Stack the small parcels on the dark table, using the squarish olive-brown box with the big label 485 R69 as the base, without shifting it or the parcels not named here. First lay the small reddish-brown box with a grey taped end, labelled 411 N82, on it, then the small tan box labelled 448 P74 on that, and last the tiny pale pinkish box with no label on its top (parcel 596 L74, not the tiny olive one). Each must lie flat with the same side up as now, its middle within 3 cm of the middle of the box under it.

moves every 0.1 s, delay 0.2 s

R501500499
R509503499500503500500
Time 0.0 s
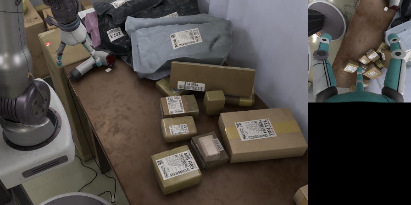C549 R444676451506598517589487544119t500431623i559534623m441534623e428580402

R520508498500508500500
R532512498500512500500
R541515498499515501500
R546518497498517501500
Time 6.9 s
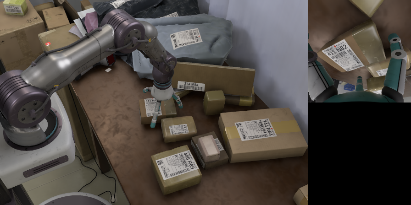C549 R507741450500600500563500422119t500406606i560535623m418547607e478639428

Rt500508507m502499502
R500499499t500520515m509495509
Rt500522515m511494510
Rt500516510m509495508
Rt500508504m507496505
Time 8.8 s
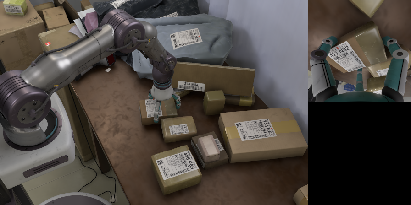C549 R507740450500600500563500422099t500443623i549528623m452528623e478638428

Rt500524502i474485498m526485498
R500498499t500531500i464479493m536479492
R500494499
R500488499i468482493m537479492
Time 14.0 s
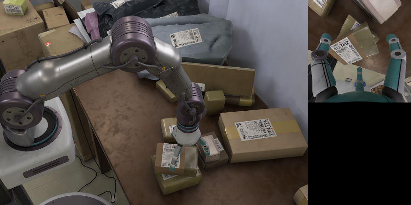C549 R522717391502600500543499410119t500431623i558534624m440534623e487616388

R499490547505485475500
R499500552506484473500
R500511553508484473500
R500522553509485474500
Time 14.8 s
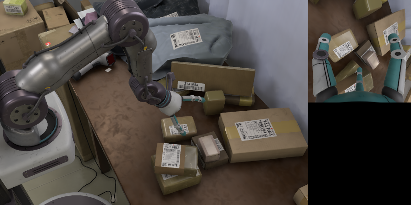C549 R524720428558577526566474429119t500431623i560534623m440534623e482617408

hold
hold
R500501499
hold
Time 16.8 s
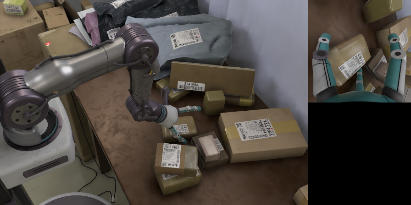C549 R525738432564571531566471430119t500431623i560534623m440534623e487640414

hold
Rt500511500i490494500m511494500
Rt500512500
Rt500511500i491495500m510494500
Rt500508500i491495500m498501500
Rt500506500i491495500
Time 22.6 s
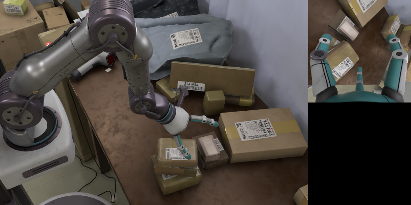C549 R530702395562578507545472415119t500432623i557533623m442533623e478603389

R537524519496494512500
R529528514497495509500
R518530509498497506500
R508523505
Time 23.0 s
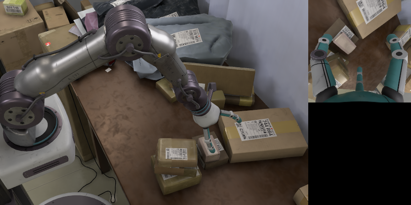C549 R547710403545589507557477421119t500433623i558533623m442533623e484612392

R502511502
R499503500500500500500
hold
hold
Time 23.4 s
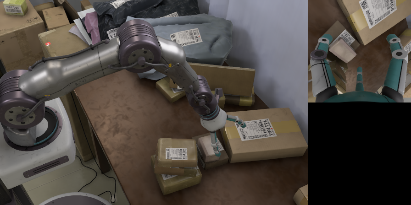C549 R551717405542591507559479422119t500433623i558533623m442533623e489623394

R499512499
R499524499
R499527499
R499523499
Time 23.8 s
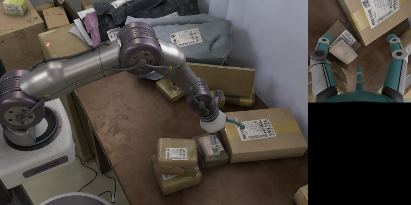C549 R550721404541591507560479422119t500433623i558533623m442533623e490624394

R498516499
R498510499
R499504499
hold
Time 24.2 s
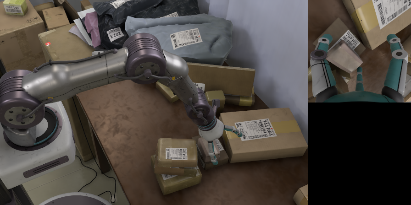C549 R550730404541591507559479422119t500433623i558533623m442533623e492632395

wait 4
R499499500
hold
hold
hold
Rt500512500i490494500m511494500
Rt500513500
Rt500511500i490494500m510494500
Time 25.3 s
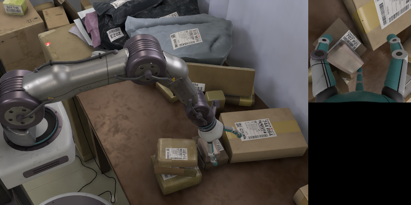C549 R550730405542591507560479422119t500433623i558533623m442533623e492633395

Rt500506500i491495500m509495500
Rt500504500i490494500m510494500
Rt500505500i490494500m510494500
Ri490494500m501500500
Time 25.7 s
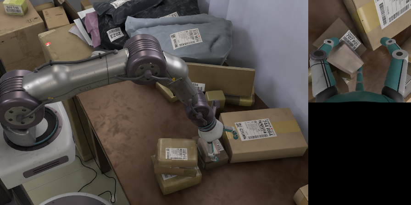C549 R550730405541591507559479422092t500447623i546526623m455526623e492633395

Rt500506501i490494499m511494499
Rt500517500i479488495m525485495
Rt500526497i472484489m536479488
R499497499t500527497i477487491m534480489
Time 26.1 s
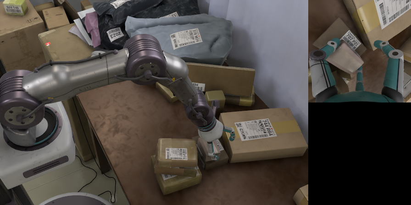C549 R550730405541591507560479422078t500449623i534519623m459524623e492633395

R499492499t500536492i482490490m539477484
R499484499t500534493i492496497
R500475499t500532494i499500501m537478486
R500470499t500529495i505503505m535479488
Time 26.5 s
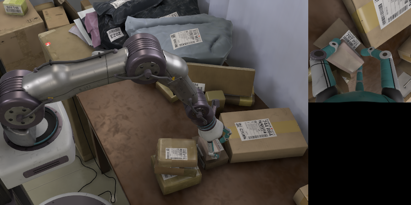C549 R550729405542591507560479422055t500450623i507504614m462522623e492632395

R499469498t500526496i507504505m532481490
R499477499t500524497i507504504m529482492
R499489499t500523498i506503503m527483493
Rt500522498m527483493
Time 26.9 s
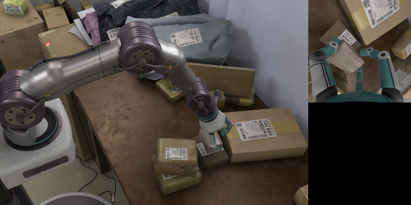C549 R550717404542591507559479422056t500450623i508505616m461522623e489623394

Rm527483493
Rt500523498i500500499m527483493
R499492499t500524498i499499499m528482493
R499479499m528482492
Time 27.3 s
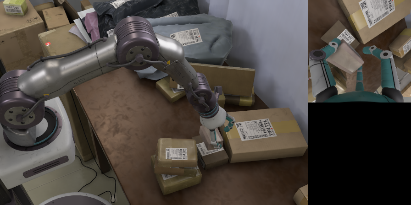C549 R550715404542591507559479422060t500450623i513508619m461522623e488621394

R498471498t500525497i498499499m530481491
R496471497t500526497i498499499m531481491
R488476493500501500500m530481491
R475481486500502500500m530481491
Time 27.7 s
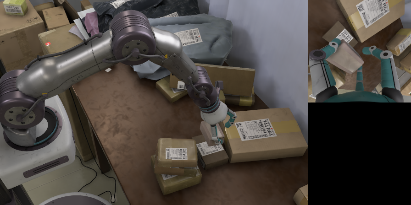C549 R550708404542591507559479422059t500450623i512507618m461522623e486616393

R464488479500503501500t500525497m530481491
R458494476500504501500m529481491
R459500476500504501500i501500500m529481491
R465506479500504501500m529481492
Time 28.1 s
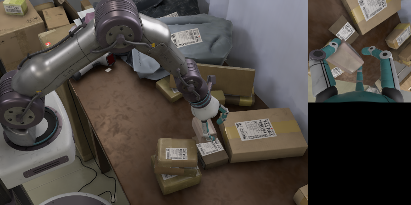C549 R540700399542591506557479421058t500450623i511506617m461522623e479605391

R474510484500503501500t500524498m529481492
R485512490500502501500m529481492
R493512494t500525497m529480491
R497510497i499500500m530480491
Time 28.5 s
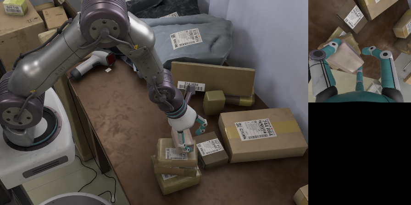C549 R526702392542591504553479418058t500450623i511507617m461522623e474599387

R499506498t500526497m530480491
R500502499m530480491
Rm530480491
R499500499t500525497m529480491
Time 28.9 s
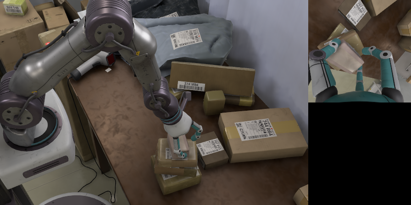C549 R524706390541591503553479418058t500450623i511506617m461522623e476602387

Ri501500500m529480491
Rt500513500m515489498
R500499500t500501500i499500500m500500501
R500498500t500498500i502501500m498501500
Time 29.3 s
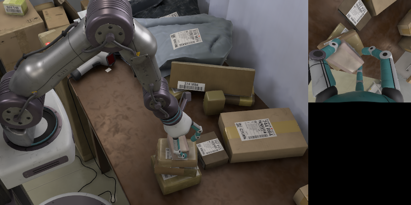C549 R524706390541591503553479418058t500450623i511506617m461522623e477602387

Rt500496500i504502501m497502500
R500490499t500490500i516509504m493504500
R500477499t500480499i538522507m480511499
R498465499500500498500t500487500i538522505m484509499
